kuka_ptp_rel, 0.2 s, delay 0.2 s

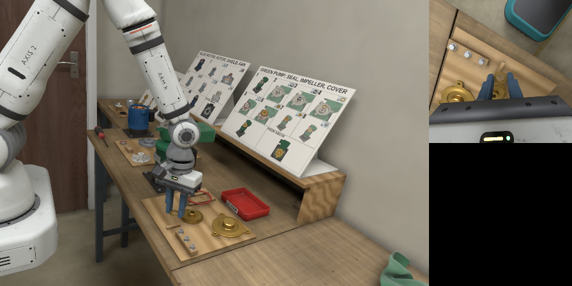R joints 16 24 128 0 27 -51, 447 -110 840, 0 0 -100, -59 81 0, 26. Torso joints 455. Camera 137 -709 1292, 52 78 -35, 85 -51 14

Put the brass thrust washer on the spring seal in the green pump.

PTP_REL {A1 -4.32, A2 -3.81, A3 -2.94, A4 0.08, A5 6.75, A6 4.24}
GRIP(19.7)
